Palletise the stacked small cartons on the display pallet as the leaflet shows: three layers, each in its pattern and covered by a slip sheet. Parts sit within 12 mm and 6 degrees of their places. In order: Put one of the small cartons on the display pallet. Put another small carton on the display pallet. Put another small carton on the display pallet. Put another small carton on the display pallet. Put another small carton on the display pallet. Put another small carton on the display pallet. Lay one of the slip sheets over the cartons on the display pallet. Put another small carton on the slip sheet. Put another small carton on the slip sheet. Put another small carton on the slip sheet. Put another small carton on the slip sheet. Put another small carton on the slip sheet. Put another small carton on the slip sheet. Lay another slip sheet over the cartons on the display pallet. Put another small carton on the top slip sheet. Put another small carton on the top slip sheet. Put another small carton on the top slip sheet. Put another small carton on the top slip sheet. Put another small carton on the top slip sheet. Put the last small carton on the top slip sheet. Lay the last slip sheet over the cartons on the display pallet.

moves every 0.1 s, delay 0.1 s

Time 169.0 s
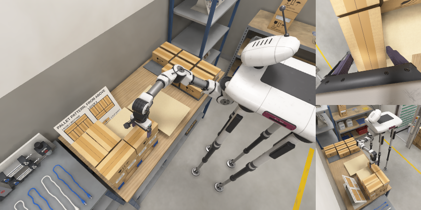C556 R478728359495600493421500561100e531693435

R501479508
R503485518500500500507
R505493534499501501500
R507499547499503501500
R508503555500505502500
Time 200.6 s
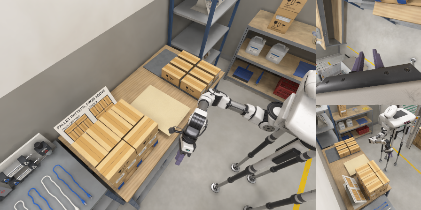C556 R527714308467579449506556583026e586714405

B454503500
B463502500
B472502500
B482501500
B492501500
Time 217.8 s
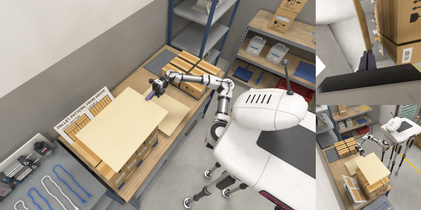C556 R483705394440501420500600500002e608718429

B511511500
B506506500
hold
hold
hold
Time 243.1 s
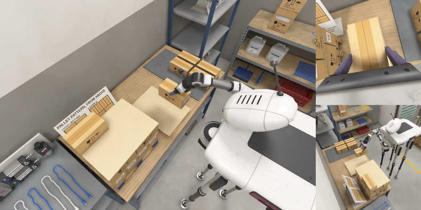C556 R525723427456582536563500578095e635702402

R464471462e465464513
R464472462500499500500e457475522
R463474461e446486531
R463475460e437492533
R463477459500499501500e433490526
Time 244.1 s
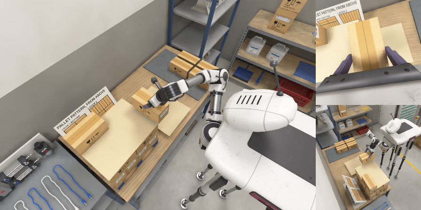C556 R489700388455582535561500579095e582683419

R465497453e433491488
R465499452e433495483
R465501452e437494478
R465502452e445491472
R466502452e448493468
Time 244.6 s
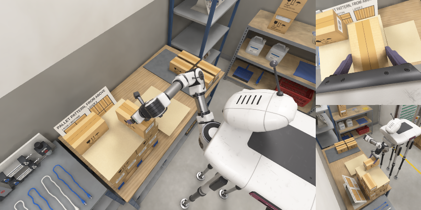C556 R470699364455582535561500579095e548678412

R465502452e448499466
R464502453e449503463
R463501454e453503460
R463499455e458503458
R463497456e462503455
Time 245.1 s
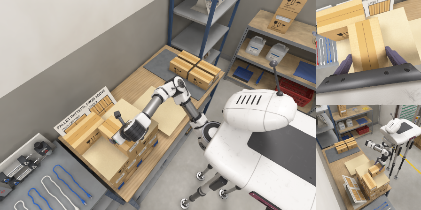C556 R449700337455582535561500579095e516677389

R464497459e468504456
R467496463e474503458
R474496472501500501500e482502466
R481496480
R489497491
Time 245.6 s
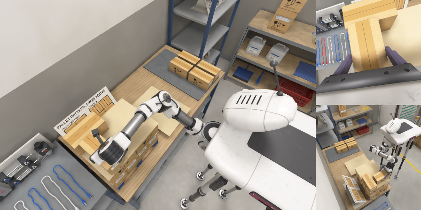C556 R433698318455582536561499579095e504678369

R496498498
hold
hold
R498507500
R496515500
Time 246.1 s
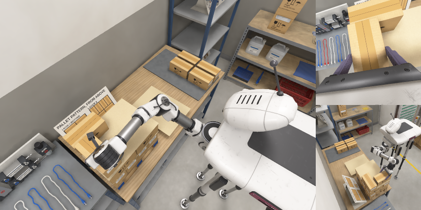C556 R431698316455582535561500579095e503679368

R496520502
R497519502
R499514501
R500509500500500500514
R500504500500500500505
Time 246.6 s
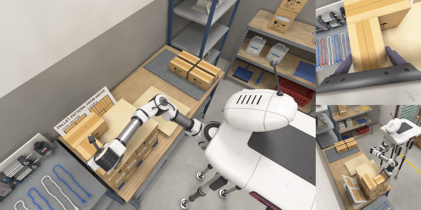C556 R430707317455582535561500579095e502682371

hold
hold
hold
hold
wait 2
R500491500
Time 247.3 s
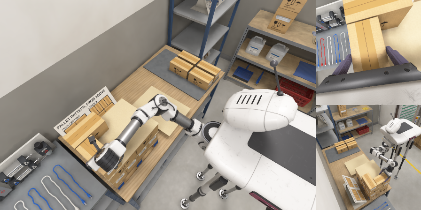C556 R430707317455582535561500579100e502682371

R500481500
R501475500
R502475501
R505481509
R510488518500500500507e508499516
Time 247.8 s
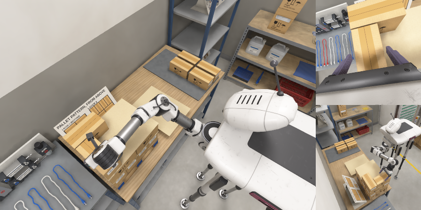C556 R430699317455582535561500579100e503679368

R519498533e513503534
R525504543e520504546
R529507549e526505551
R530508550e529508550
R530509551e531511549
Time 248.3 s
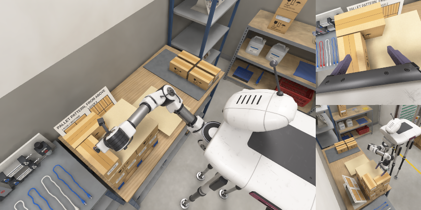C556 R440697334454582535561500579107e512679386

R530510551e533513546
R530510551e534516543
R531509550
R530509550499501499500
R530509551e547514534
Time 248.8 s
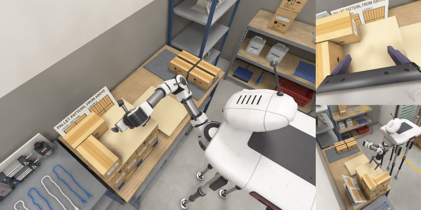C556 R458702363454581535561500579107e534689413

R530509551e554510530
R531509550e555512526
R532509549e560510521
R532510549e558514517
R533510548e560513512
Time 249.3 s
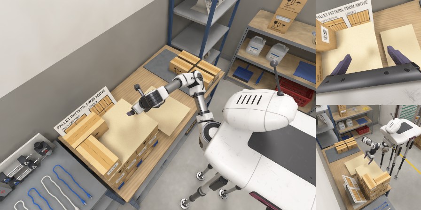C556 R474707389455582535562500579107e564695426

R533510548e560515508
R534511547
R536512546e556520500
R536512545500501500500e558517495
R538512544
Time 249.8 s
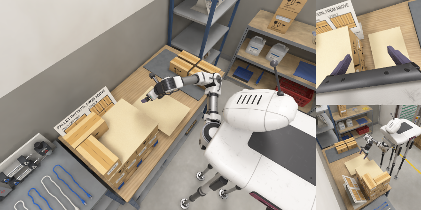C556 R490712410455582535562500579107e588703428

R538513543
R539514543
R539514542500501499500
R540514541
R541514540
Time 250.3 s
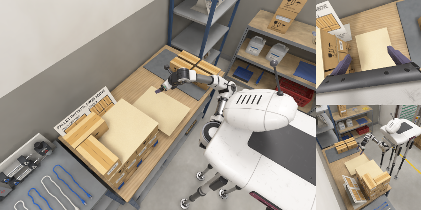C556 R510719433455582536562500578107e613718424

R541515540
R541515540
R540515540e522528485
R540514540500501500500
R540514540
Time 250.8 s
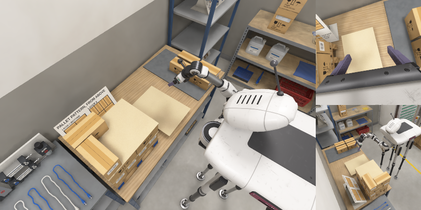C556 R533727455455582536562500578107e629735414

R541514540
R541515540
R541515540
R541515540500501499500
R541514540
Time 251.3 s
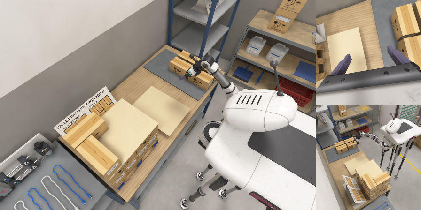C556 R555734476455582536563501578107e635742408

R540514540
R540516539
R540517539
R540519538
R539521538
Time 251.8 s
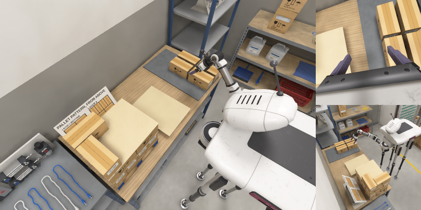C556 R574741495455582536563501577107e635743407

R536526536
R533531534
R528536528
R521538520
R511534512e494517501
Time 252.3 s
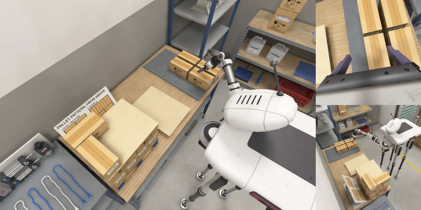C556 R592756513455582536563501577107e632744410

R505526506
R501514502
hold
R500500500
R500500500
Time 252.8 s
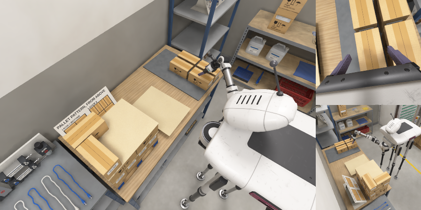C556 R595767516455582537564500577107e631750410

R500502500
R501509500
R502518500
R502524499
R500524499
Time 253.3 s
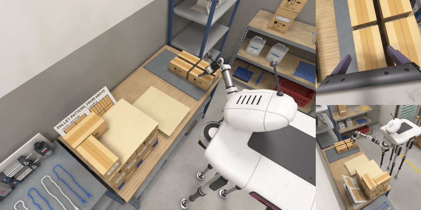C556 R596772516456582537564500577107e631752409

R500519500
R500514500
R500508500
hold
hold
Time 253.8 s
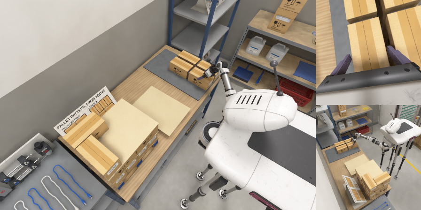C556 R596780516455582537564500577107e630756408

R500500500500501500484
hold
hold
hold
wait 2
R499491498500499499495
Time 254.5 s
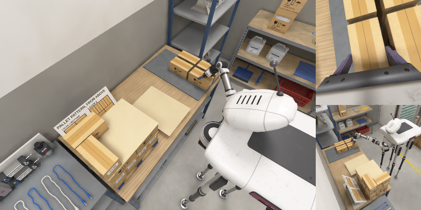C556 R596780516456582537565500576095e631757408

R496481495
R488475484500500500500
R480474472
R474475462
R470475458
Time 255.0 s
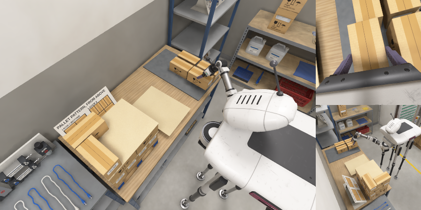C556 R591771509456582537564500577095e634756405

R468476456
R468475456
R469475456
R468475456500500501500
R468475457e502499498
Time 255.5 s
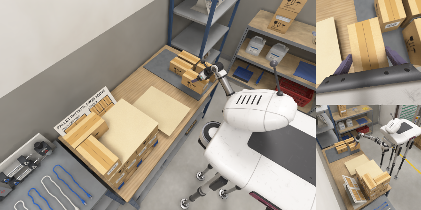C556 R574757485457582537564499576095e640757398

R468475456
R468475457
R467475457
R467474457500499501500
R467474456
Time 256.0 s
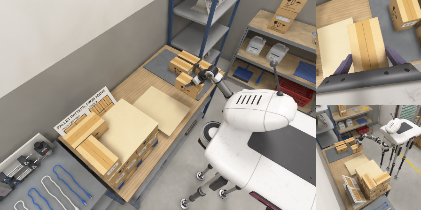C556 R559746465457582537565500576095e640754399

R468473457
R468473457
R467472458
R467471459
R467470459500499500500
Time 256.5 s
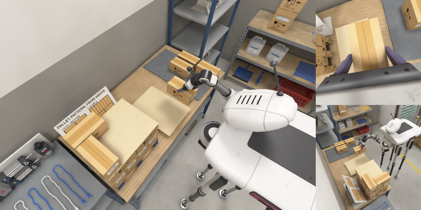C556 R540732440456582537564500577095e635738408

R467470459
R466470460500499501500
R466470460
R465470461500499501500
R465471461
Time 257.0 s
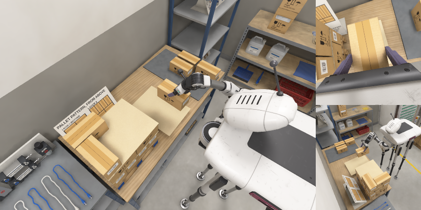C556 R523717420456582537564500577095e622714418

R464473460
R464475459500499500500
R463478459
R462482458500499501500
R462486458e452463496
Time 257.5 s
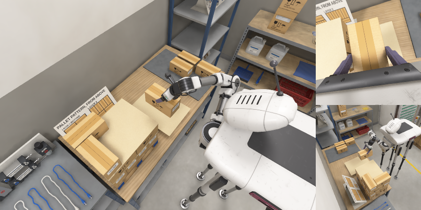C556 R504704399456582536563500578095e600689419

R462488457e442473499
R461491456500499500500e434481500
R461493456e427489498
R461494456e428491493
R461495456e430493487
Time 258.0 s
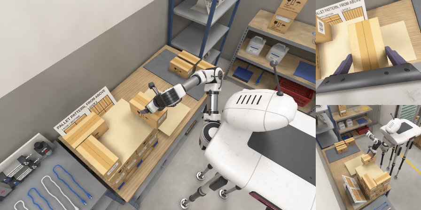C556 R484700377456582535562500578095e566679417

R461496456500499501500e432496481
R461497456e437496476
R460498456e444494471
R461499457e448496468
R463499460e452501468
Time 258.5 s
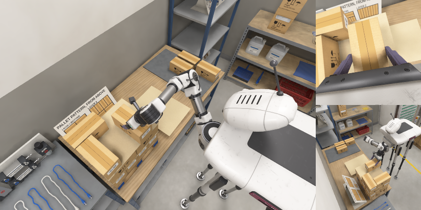C556 R463698354455582535562500579095e534676404

R466499465e458503469
R473499472e469502474
R481500480501499501500e479502481
R490500490e490501490
hold
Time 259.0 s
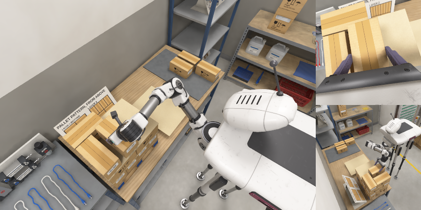C556 R449698339455582535561500579095e519677392

hold
hold
R498506501
R495514502
R495519503
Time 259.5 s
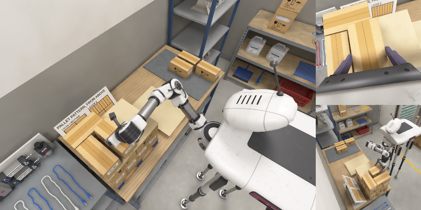C556 R448700339454582535561500579095e519678393

R497519502
R499514501
R500509500500500499514
R500504500500500499505
hold
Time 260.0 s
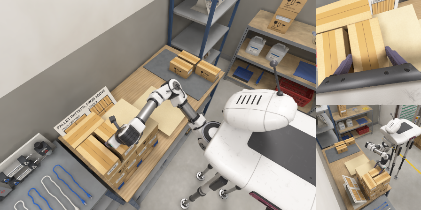C556 R447707340455582535561500579095e518680395

R500502500500500500500
R500500500499500501500
R501496500495500504500
R501492500490500507500
R500489500488500509500
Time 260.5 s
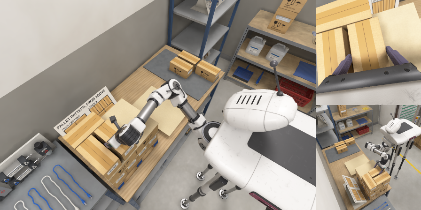C556 R447707340453582533561503579100e519681396

R499490500488500509500
R497494496492500506500
R494498493
R494500492500500500500
R496500494
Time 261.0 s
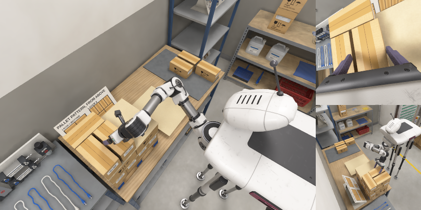C556 R445703338443580520560523577100e521684401

hold
hold
hold
R500495501
R501489502
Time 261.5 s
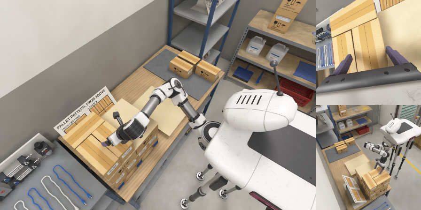C556 R445703337443580521560522577100e520684400

R503484506
R506484512
R511493526e514506517
R517503539501500499507e522515529
R521510549e529519535
